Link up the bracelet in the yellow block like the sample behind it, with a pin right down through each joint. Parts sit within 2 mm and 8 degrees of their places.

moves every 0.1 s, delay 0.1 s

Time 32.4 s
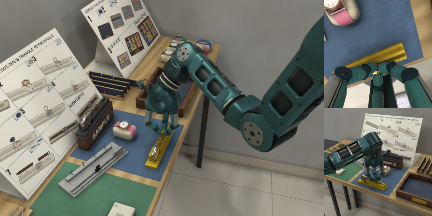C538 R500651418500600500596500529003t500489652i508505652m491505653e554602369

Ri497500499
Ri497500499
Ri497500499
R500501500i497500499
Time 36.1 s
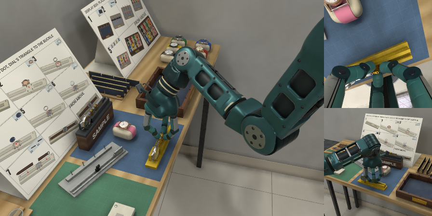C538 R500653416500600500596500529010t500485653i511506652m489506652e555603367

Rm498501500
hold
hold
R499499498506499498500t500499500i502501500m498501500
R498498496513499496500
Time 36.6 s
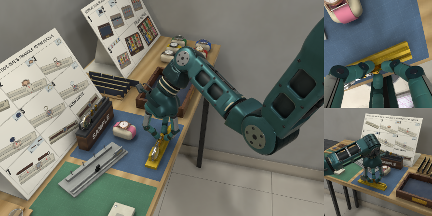C538 R500653416500600500596500529015t500484653i513508653m487508652e555603367

R498499496516500495500
R499499497516500494500
R500499498516500494500
R500500499515500495500
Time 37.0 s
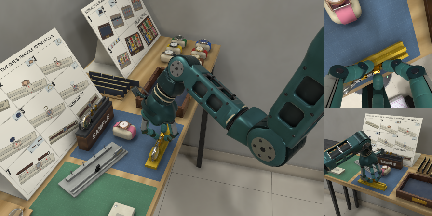C538 R499652415507598521595487528018t500483653i515509653m485509652e556604361

R500501499511500497500
R500500499506500498500
R499500500503500499500
hold
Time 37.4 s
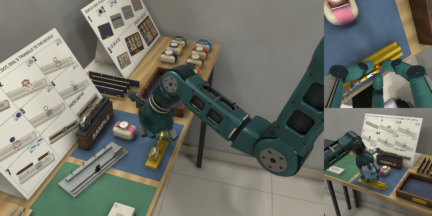C538 R500652415513592537594477525018t500483653i515509653m485509652e559605356

R500500500
hold
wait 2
R500501500t500504500i497498500m502499500
Rt500506500i495497500m504498500
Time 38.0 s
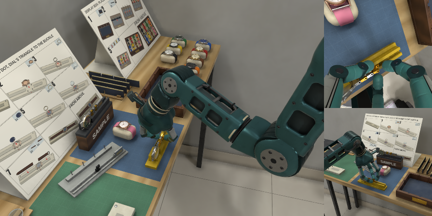C538 R499652415513592538594477525018t500483653i515509653m485509652e559605356

hold
Rt500501500i495497500m504498500
R501500500t500500499i495497500m504498500
Ri495497500m504498500
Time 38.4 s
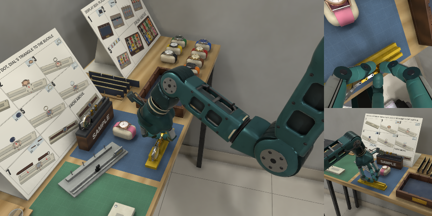C538 R499652415513592538594477525008t500487653i510506653m489506652e559605356

Ri495497499m504497500
Ri499500499m503499500
Rt500505498i495497497m504498498
Rm504498497
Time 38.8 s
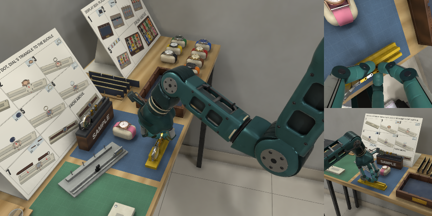C538 R500652416513592538594477525006t500485653i508504654m491505653e559605356

Rt500506498i494496497
Rt500505498
hold
hold
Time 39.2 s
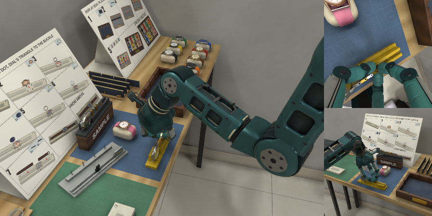C538 R499652416513592538594477525003t500488652i507504653m492505652e559605356

R501500501494500502500
R501499503489500504500
R501499505486500505500
R502500505484500505500
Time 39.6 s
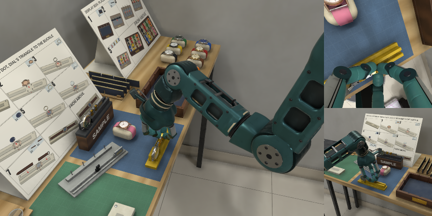C538 R500652416509596528595483527002t500488652i506504653m492505652e558605358

R502499506483500505500
R502499505485500505500
R501499504489500504500i498498499m504497498
R501500502492500503500
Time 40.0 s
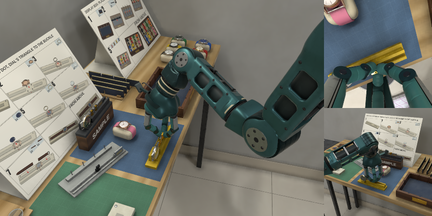C538 R500652418502600505596497529001t500488652i505503652m492505652e555603366

hold
hold
R500500500500500500500
hold
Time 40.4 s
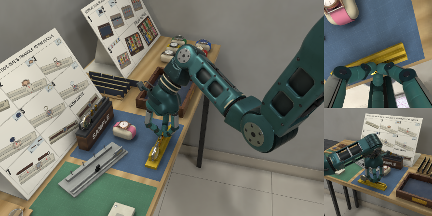C538 R501652418500600500596500530002t500488652i505503652m492505652e554602369

hold
hold
hold
R500500501
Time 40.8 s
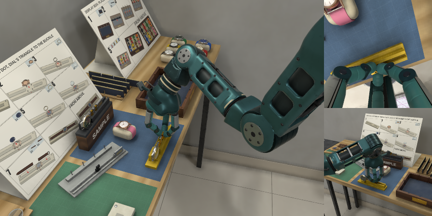C538 R501652418500600500596500530001t500488652i505503652m492505652e554602369

R499501500
hold
R499501498
R499501497
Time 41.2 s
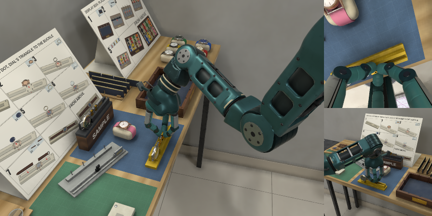C538 R500652418500600500596500530001t500488652i505503652m492505652e554602369

R499500496
R499500496m504496497
R499500497
hold
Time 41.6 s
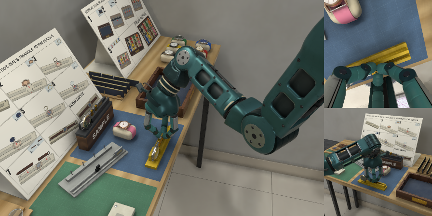C538 R500653417500600500596500530001t500488652i505503652m492505652e554603368

Rm503497498
hold
Rt500502499m502498498
Rt500501500i499500500m501499500
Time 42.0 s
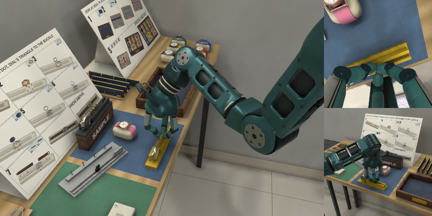C538 R500653416500600500596500529002t500488652i506503653m492505652e554603368

Rt500499500i501500500m499500500
Rt500498500i501501500
Rt500498500i502501500m499501500
Rt500497500i502501500m498501500
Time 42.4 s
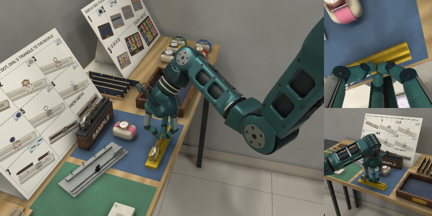C538 R500653416500600500596500529004t500487652i507504653m491505652e554603368

Rt500496500i503502500m496502500
Rt500498500
Rt500501500i504502500
Rt500501500i504502499
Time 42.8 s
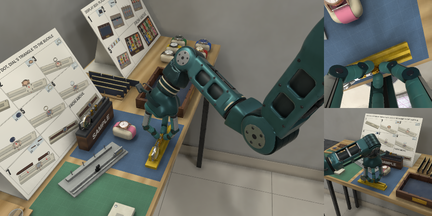C538 R500653416500600500596500530011t500483652i510506653m488507652e554603368

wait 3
Rm499500500
hold
R500499500
R500496500
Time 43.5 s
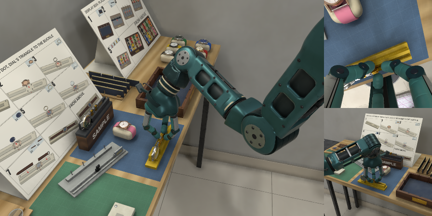C538 R500653416500600500596500530014t500485652i513508652m487508652e554603368

R500492500t500497500i503502500m497502500
R495488498t500496500
R487486494499499499500
R473489488498498498500
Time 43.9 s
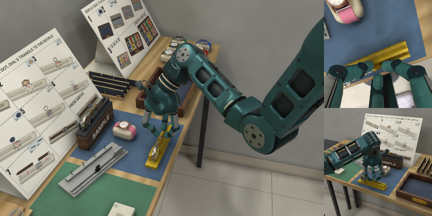C538 R499649416500600500596500529019t500482652i515509652m485509652e554603368

R459495483498497498500
R452500480498496497500
R451503479498496497500
R455505482498497498500
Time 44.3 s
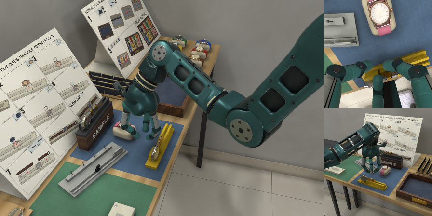C538 R484647409504600497594497534022t500481652i516509652m484510652e545600371

R463505485498498499500
R473506489
R483506493
R492504497
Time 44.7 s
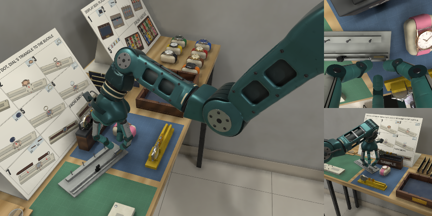C538 R468649403507600495593495537022t500481652i516509652m483510652e533595373

hold
hold
hold
R503502504
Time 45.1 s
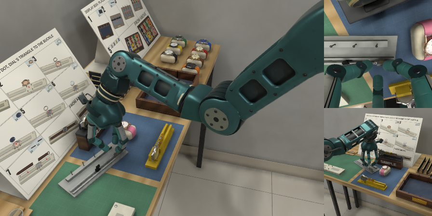C538 R465650402506600495593496537022t500481652i516509652m483510652e532594373

R506504508
R505506506
R502507502
R500508500
